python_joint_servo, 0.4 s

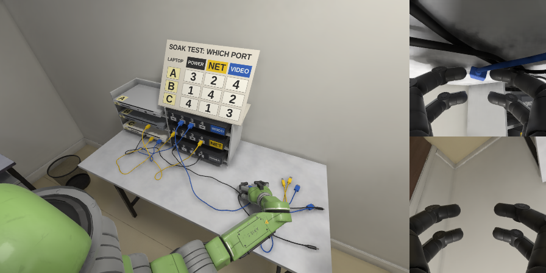R joints 26 -16 81 80 46 -137 -33, 503 -431 1101, 50 -35 -79, 57 82 0, 40, tips 18 -28 131, 18 28 130, -18 28 131, -18 -28 131. L joints -35 6 32 55 -24 -87 8, 624 39 817, 67 41 -62, -52 85 0, 27, tips 18 22 131, 18 -22 130, -18 -21 131, -18 22 131. Torso joints 686. Base. Head 25 41. Camera 109 34 1541, 68 32 -66, 42 -91 0
right.servo_j([0.454, -0.273, 1.407, 1.394, 0.799, -2.386, -0.577])
right.gripper.move(0.040)
right.move_thumb(0.018, -0.028, 0.131)
right.move_index(0.018, 0.028, 0.130)
right.move_middle(-0.018, 0.028, 0.131)
right.move_ring(-0.018, -0.028, 0.131)
left.servo_j([-0.610, 0.102, 0.562, 0.953, -0.411, -1.520, 0.141])
left.gripper.move(0.027)
left.move_thumb(0.018, 0.022, 0.131)
left.move_index(0.018, -0.022, 0.130)
left.move_middle(-0.018, -0.021, 0.131)
left.move_ring(-0.018, 0.022, 0.131)
torso.move(0.686)
base.move(0.000, 0.000, 0.000)
head.move(0.434, 0.721)

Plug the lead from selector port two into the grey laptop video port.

right.servo_j([0.453, -0.270, 1.405, 1.391, 0.797, -2.385, -0.577])
right.move_ring(-0.018, -0.028, 0.130)
left.servo_j([-0.607, 0.106, 0.551, 0.945, -0.421, -1.503, 0.143])
left.move_thumb(0.018, 0.021, 0.131)
head.move(0.433, 0.722)
